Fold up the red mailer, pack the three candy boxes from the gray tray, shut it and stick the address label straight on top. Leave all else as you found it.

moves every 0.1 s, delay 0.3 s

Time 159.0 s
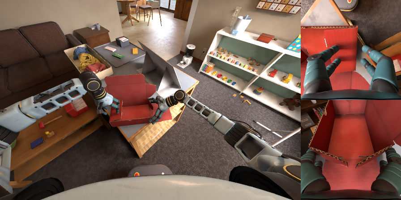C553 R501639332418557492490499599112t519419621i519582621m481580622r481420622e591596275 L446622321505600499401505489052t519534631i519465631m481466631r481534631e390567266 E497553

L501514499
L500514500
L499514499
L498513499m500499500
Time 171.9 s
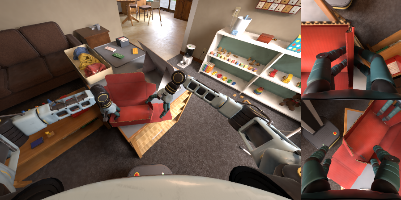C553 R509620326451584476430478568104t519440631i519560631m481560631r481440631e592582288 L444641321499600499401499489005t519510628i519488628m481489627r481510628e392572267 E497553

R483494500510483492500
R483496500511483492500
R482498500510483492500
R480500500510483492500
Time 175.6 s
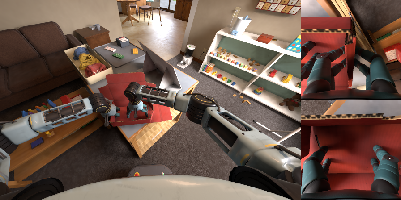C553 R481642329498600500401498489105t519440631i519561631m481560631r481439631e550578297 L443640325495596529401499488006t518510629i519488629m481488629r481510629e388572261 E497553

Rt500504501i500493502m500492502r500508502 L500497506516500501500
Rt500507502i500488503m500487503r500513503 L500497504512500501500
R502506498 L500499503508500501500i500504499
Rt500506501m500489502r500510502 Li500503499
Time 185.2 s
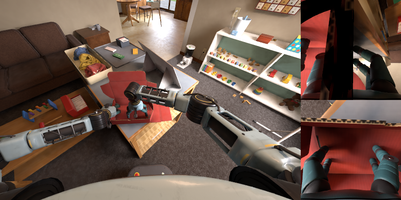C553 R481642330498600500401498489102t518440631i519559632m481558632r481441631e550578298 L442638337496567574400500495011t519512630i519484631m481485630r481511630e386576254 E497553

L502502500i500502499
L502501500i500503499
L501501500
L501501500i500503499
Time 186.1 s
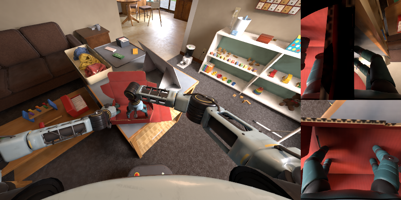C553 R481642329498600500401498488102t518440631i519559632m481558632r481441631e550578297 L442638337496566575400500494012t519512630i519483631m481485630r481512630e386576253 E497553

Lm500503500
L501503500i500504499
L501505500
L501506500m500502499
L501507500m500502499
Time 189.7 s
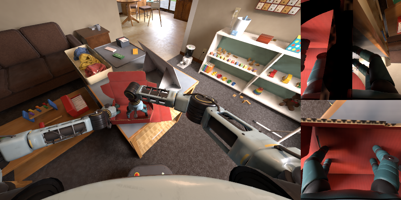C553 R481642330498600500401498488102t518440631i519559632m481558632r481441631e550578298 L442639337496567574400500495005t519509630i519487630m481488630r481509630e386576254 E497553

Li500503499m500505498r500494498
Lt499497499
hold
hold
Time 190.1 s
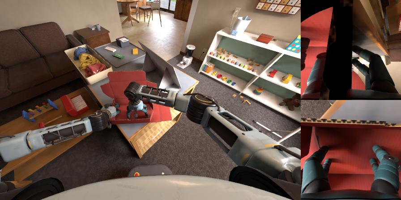C553 R481642330498600500401498489103t518440631i519559632m481558632r481441631e550578298 L442638338497564577400500495005t519509630i519487630m481487630r481509630e386576254 E497553

L501509501505497500500i500503499m500504498r500494497
L501506501502497500500t500498499i500502500r500495498
L501504501500497501500i500501500m500503499r500496498
L501501501500498502500m500503499
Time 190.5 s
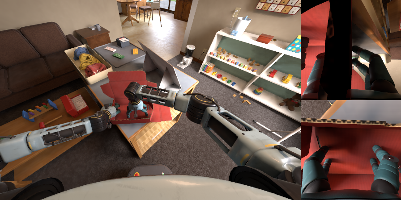C553 R481642330498600500401498489103t518440631i519559631m481558632r481441631e550578298 L442637338496562578400499496006t519509630i519487630m481488630r481510631e386576254 E497553

Lr500497499
Lm500502499
Lt500499499i500501499
Lt500499500r500497499
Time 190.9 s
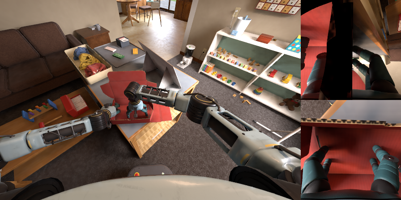C553 R481642329498600500401498488103t518440631i519559632m481558632r481441631e550578298 L442637337496565576400500495007t518509630i519486630m481487630r481509630e386576254 E497553

hold
Lr500498499
R501506500 L502502500
R501498501500502500500
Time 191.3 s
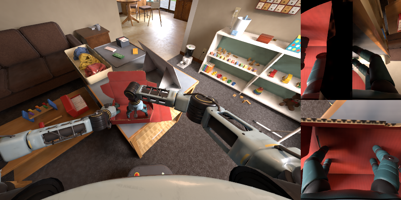C553 R481642329498600500401498488103t518440631i519559632m481558632r481441631e550578298 L442637337495564576400499495007t519509630i519486630m481487630r481509630e386576254 E497553

R501485502500503500500
R501468503500505500500
R501454501500504500500t500499499i500501499m500501499r500499499
R503446500 L501501499501499500500i500501500
R504454499t500499500i500501500
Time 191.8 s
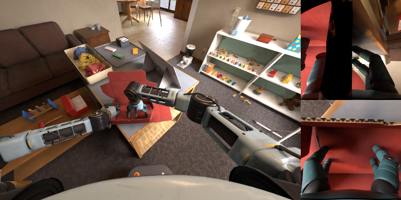C553 R481640329498600500401498490102t518441631i519559632m481559632r481441632e551577297 L442637337495564576400499495007t519509631i519486630m481487630r481509630e386576253 E497553

R504470499
hold
R501497499
hold
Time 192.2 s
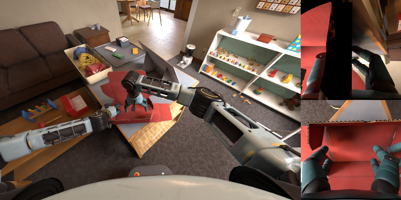C553 R481624330498600501400498493104t518440631i519560631m481560631r481440631e553571300 L442637337495564576400500494007t519509631i519485630m481486630r481509630e386576253 E497553

hold
hold
hold
R502501499
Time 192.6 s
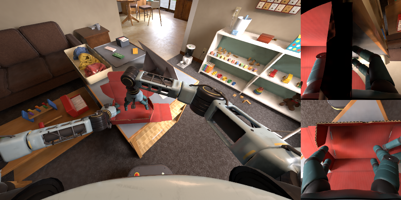C553 R482621329498600500400498493105t518440631i519560631m481560631r481440631e553570300 L442637337495564576400500494007t519509631i519485630m481486630r481509630e386576253 E497553

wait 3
R506495497498504502500t500494500i500506500m500506500r500494500e507496502
R511490496495509504500t500482492i500518492m500518493r500482493
R519488495493513506500t500471484i500529484m500530485r500470485
R524491495491516508500t500473483i500528483m500528483r500472483 Li500502499
R528494495490517509500i500519487m500519487r500481487
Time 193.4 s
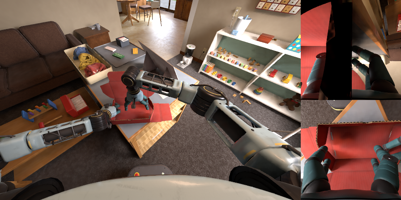C553 R483620329497600499400497496112t518436631i519564631m481563631r481437631e554570300 L442637337495564576400500494007t519509631i519485630m481486630r481509630e386576253 E497553

R529496495490518509500
R530497496490518509500
R529498497490518509500
R526500497489518509500
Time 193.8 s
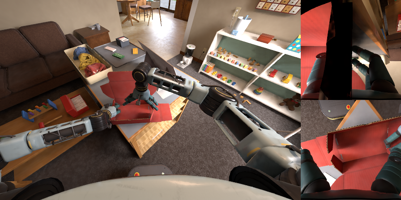C553 R490617328488599491402489514112t518406613i519593614m481592615r481408615e563572300 L442637337495564576400500494007t519509631i519486630m481486630r481509630e386576253 E497553

R523501498489518509500
R521503498489518509500
R520505498490518509500
R519508498490518509500
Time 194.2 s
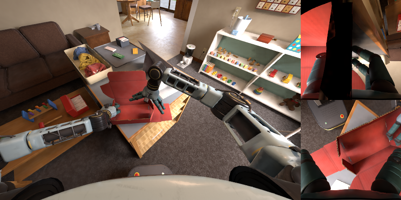C553 R498616327475595484408482536112t518405613i519595613m481594613r481406613e575576297 L442637337495564576400500494007t519509631i519486630m481486630r481509630e386576253 E497553

R519509498490518509500
R518511498490518509500
R517512498490518509500
R516513498490518509500
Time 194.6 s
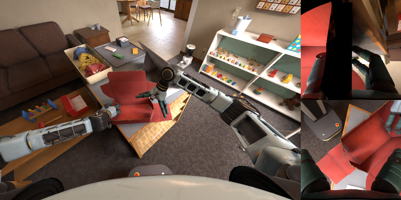C553 R504617326461590480420478556112t518405613i519595613m481594613r481406613e585580292 L442637337495564576400500494007t519509631i519486630m481486630r481509630e386576253 E497553

R515513499490518509500e520507482
R514514500490518509500
R512515501490518509500
R509515502490518509500
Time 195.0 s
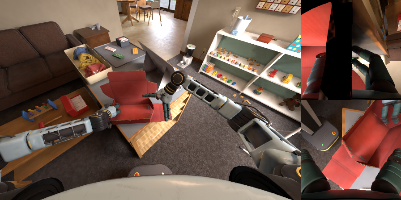C553 R510621326448583479436479574112t518405613i519595613m481594613r481406613e592584286 L442637337495564576400500494007t519509631i519486630m481486630r481509630e386576253 E497553

R507515502490518509500
R505516503491518509500
R504517505491518509500
R503516507491518509500
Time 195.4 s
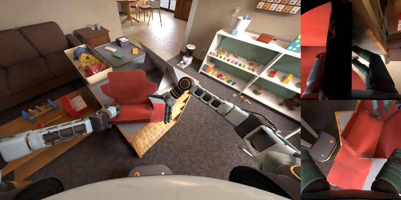C553 R513625327436574482455483588112t518405613i519595613m481594613r481406613e598587280 L442637337495564576400500494007t519509631i519486630m481486630r481509630e386576253 E497553

R502515508490518509500
R500516508490518509500
R496517508491517509500
R483519506494513507500
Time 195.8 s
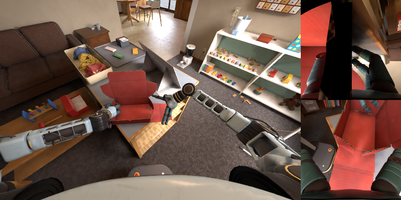C553 R514630329426566488476490596112t518405613i519595613m481594613r481406613e600590275 L442637337495564576400500494007t519509631i519486630m481486630r481509630e386576253 E497553

R471519505
R466515503 Li501501500
R469510501 Li501501500
R480505499 Li501501500r501499500
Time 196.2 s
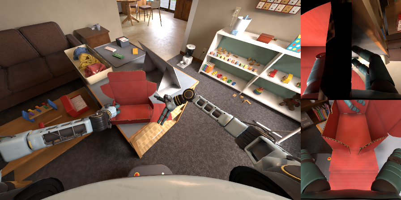C553 R511636332418558496494498600112t518405613i519595613m481594613r481406613e599594271 L442637337495564576400499494007t519509631i519486630m481486630r481509630e386576253 E497553

Li501502500r501499500
R497501499
Lr501498499
Li501501499r501498499
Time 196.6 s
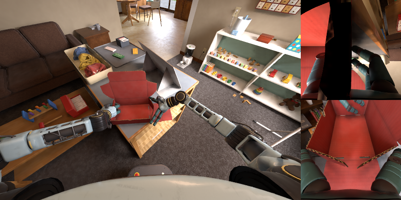C553 R502639332418557497495499600112t518405613i519595613m481594613r481406613e592598273 L442637337495564576400500494007t519509631i519485630m481486630r481509630e386576253 E497553

Li501501499r501498499
Li501501499
Rt500507505i500493505m500494505r500507505
R500501499t500514509i500486509m500487509r500513509 Li501502500m501503500r501499500
R499502499t500512507r500513508 Li501502500m501503500r501499500
Rt500495496i500504496m500490505r500505503 Lm501503499
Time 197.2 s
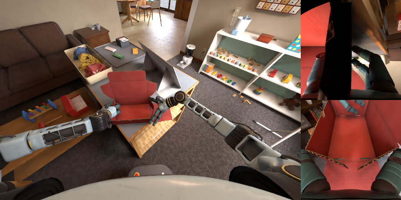C553 R501639332418557497495498600112t518406613i519595613m481594613r481406613e592598274 L442637337495564576400499494007t519509631i519485630m481486630r481509630e386576253 E497553

Rm500497501r500504502 Li501501499m501503499r501498499
Ri500508494m500497501 Li501501499m501502499r501498499
Rt500509506i500491506m500497502r500506504 Li501501499m501502499r501498499
Rt500512508i500488508m500496503r500507504 Li501501500m501502499r501498499
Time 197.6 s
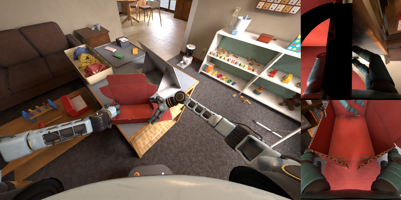C553 R501639332418557497495498600112t518412617i519588618m481581622r481418621e591598274 L442637337495564576400499494007t519509631i519486630m481487630r481510631e386576253 E497553

Rt500510506 Li501501500m501503499r501498500
Ri500491506m500497502r500504502 Li501501500m501503499r501498499
Rt500505503i500491505m500496502r500504502 Lm501503499r501498499
Rt500505503i500490505m500496502r500504502 Li501502499m501503499r501498499
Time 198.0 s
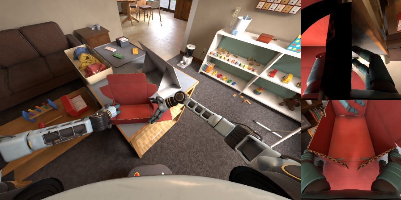C553 R501639332418557497495498600112t518416620i519586619m481578624r481423624e591598274 L442637337495564576400499494007t519509631i519485630m481487630r481510630e386576253 E497553

Rt500505503i500490505m500496501r500504502 Li501502499m501503499r501498499
Lm501503499r501498499
Rr500503502 L500503500i501501500m501502499r501498499
Rt500503501r500504501 L500504500503500500500i501501500m501502499r501498499
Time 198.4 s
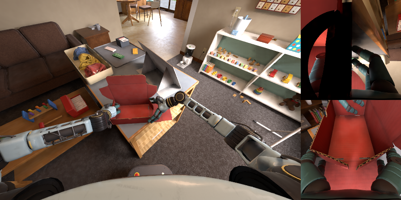C553 R501639332418557497495498600112t518419622i519583620m481573626r481428627e591598274 L442637337495564576400499494007t519509631i519486630m481487630r481510630e386576253 E497553

L500506500i501501500m501502499r501498500
Rt500502501i500493504m500501500r500503501 L500508500504500501500
L500510500504499501500
L500511500505499501500
Lm500502500r500497499
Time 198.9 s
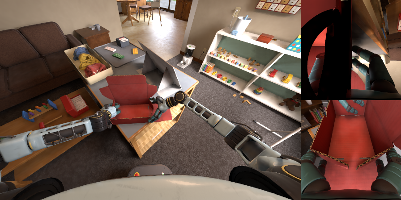C553 R501639332418557497495498600112t518420622i519583620m481572626r481429627e591598274 L442638337495563577400500494007t519509631i519486630m481487630r481510631e386576253 E497553

Ri500494504r500502501 L500511500
Rm500501500
Rm500501499r500501500
Ri500494504r500501501 L500511501506499501500
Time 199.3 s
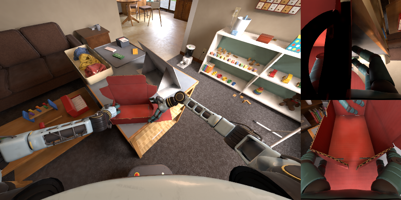C553 R501639333418557497496498600112t518419621i519583620m481573626r481429627e591598274 L442638337495563577400500494007t519509631i519486630m481486630r481509631e386576253 E497553

Ri500493504
Ri500491505m500499501r500504502
Rm500498501
Ri500493504 L500510500
Ri500494504m500501500r500502501 L499508501504498501500
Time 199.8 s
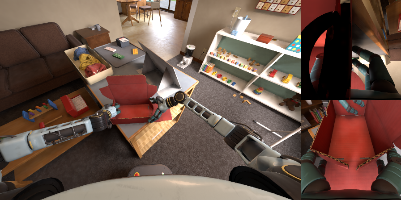C553 R501639333418557497495498600112t518419622i519584620m481574625r481429627e591598275 L442638337496564577400500495007t518509631i519486630m481487630r481509631e386576254 E497553

Ri500495503m500502499r500501500 L499505501503498501500
Ri500496503r500499500 L500503500502498501500
Rm500502499 L500501500502499501500r500498499
Ri500494503r500501500 L500500500
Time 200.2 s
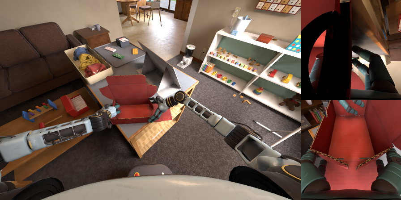C553 R501639333418557497495498600112t518419621i519583620m481573626r481429627e591598274 L442638337496564577400500495007t519509631i519486630m481487631r481509631e386576253 E497553

Rm500501500
Ri500495503
L500501500502499500500
hold
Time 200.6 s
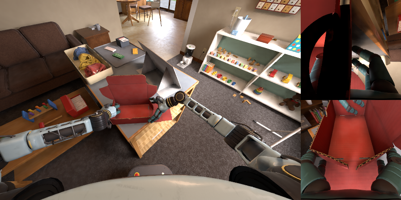C553 R501639332418557497495498600112t518419621i519583620m481575625r481428627e591598274 L442638337495565576400499494007t519509631i519486630m481486631r481509631e386576253 E497553

hold
Rm500499500 Li500501500m500501500r500499500
Lt500501500i500499500m500499500r500501500
Rm500499500r500502501
Ri500494504m500498501r500503502
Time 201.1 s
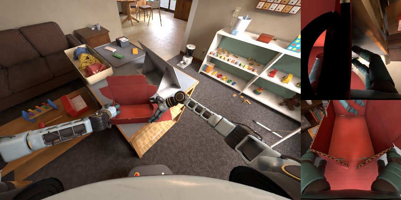C553 R501639332418557497495498600112t518419621i519583620m481575625r481429627e591598274 L442638337495565576400500494007t519509631i519486630m481486631r481509631e386576253 E497553

Rt500503502i500493504m500498501r500504502 Lm500501500
Rt500504502i500492504m500497501r500505502
Ri500494504m500498501r500504502 Li500502500
Rt500503502m500500501r500502501
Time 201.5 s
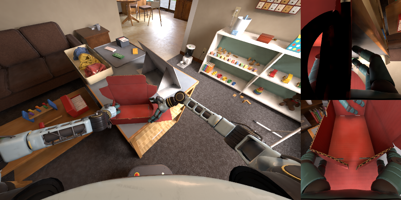C553 R501639332418557497495498600112t518419621i519583620m481574626r481429627e591598274 L442637337495564576400500494010t519510631i519483631m481485631r481510631e386576253 E497553

Ri500495503m500501500r500501501 Lm500501499
Rm500502499 Li500503499
Rt500502501i500495503m500502499r500499500 Lt500499500m500504499r500498499
Rt500501501m500503498r500498499 Lt500496498i500507497m500508497r500493497
Ri500496502m500503498r500497498 L500502500t500495498i500508497m500509497r500492497
Li500506498
Ri500494504r500498499
Rt500505502i500491505m500496502r500503501 Lt500497499
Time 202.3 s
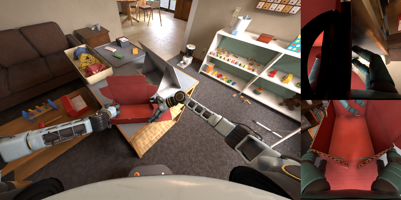C553 R501639332418557497495498600112t518419622i519583620m481574626r481429627e591598274 L442638337495564576400500494008t519509630i519485630m481487631r481510630e386576253 E497553

Rt500505503i500490506m500495503r500504502
hold
hold
Rt500503502i500491505r500505502 Lt500498499i500503499m500505498r500496498
Ri500493504m500501499r500502501 L500501500t500499500i500501500m500501500r500499500
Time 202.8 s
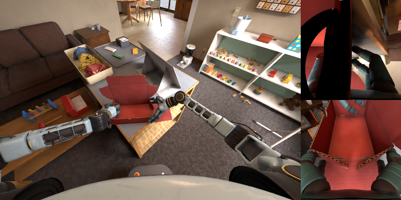C553 R501639332418557497495498600112t518420622i519583620m481574626r481428627e591598274 L442638337495564576400500494006t519508630i519486630m481487630r481509630e386576253 E497553

Rt500502501i500495503m500503498r500499500 Lt500501500i500499500m500499500r500500499
Ri500496502m500504498r500498499 Lt500499500i500501500m500501500r500499500
Rt500501501i500496502m500504498r500497499 L499501500t500499500i500501500m500501500r500499500
Lt500499500
Rt500503501i500494503r500498499
Rt500505503i500492505m500497502r500503501 Li500502499m500502499
Ri500491505m500495502r500504502 Lt500499499r500499499
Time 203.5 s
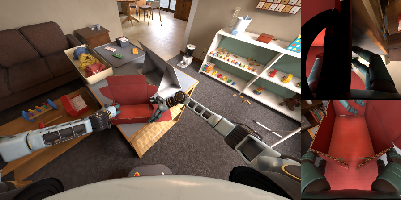C553 R501639332418557497495498600112t518419621i519583620m481575625r481427627e591598274 L442637337495564576400500494008t519509631i519485630m481486631r481510631e386576253 E497553

hold
Rt500503502i500492505m500499500r500501500 Li500502499m500503499
Rt500502501i500495503m500503499
Ri500497502m500505498r500498499 Lt500500499m500502499
Rt500502501i500496503m500505498r500496498
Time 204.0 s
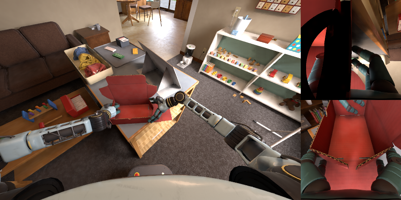C553 R501639332418557497495498600112t518419622i519583620m481573626r481429627e591598274 L442637337495564576400500494007t519509630i519485630m481486631r481509630e386576252 E497553

Rt500501501r500496498
Ri500495503 Lm500502499
Rt500503501i500493504m500499500r500501500 Lt500500501
Rt500505503i500489506m500494503r500505503
hold
R499501499m500496502r500504502
Rt500504502 Li500501499
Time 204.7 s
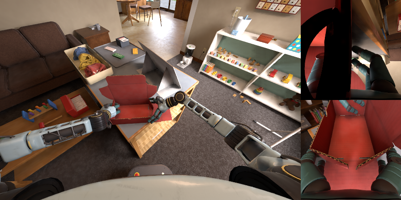C553 R501639332418557497495498600112t518419622i519583620m481577624r481425625e591598274 L442637337495564576400500494008t519509630i519486630m481486630r481510630e386576252 E497553

Rt500503502i500492505r500503501
Rt500502501i500494504m500502499r500501500
Ri500495503m500504498r500498499 Lm500503499
Ri500496502m500505497r500497498
Rt500501501i500497502r500496499
Ri500495503r500496498
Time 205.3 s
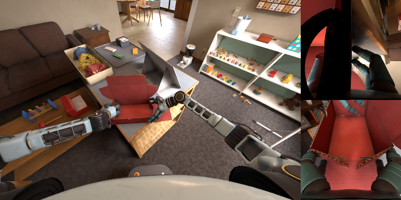C553 R501639332418557497495498600112t518419622i519583621m481572627r481429627e591598274 L442637337495564576400500494008t519510630i519485629m481486630r481510630e386576252 E497553

Rt500502501i500493504m500499500r500499500 L501501499
Rt500505503i500489506m500495503r500505502 L502501499i500502500
Rt500505502
hold
hold
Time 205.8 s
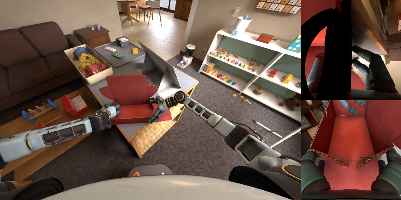C553 R501639332418557497495498600112t518419622i519583620m481576624r481425626e591598274 L442637337495564576400500494008t519510630i519485629m481486630r481510630e386576252 E497553

Rt500502502i500492505m500501500
Rt500502501i500494503m500503498r500499500 L502501500t500499499
Rt500501501i500496502m500504497r500498499 Lm500502499
Ri500497502m500504498r500497499
Rm500504498
Ri500495503m500501500r500498499 Lr500498499
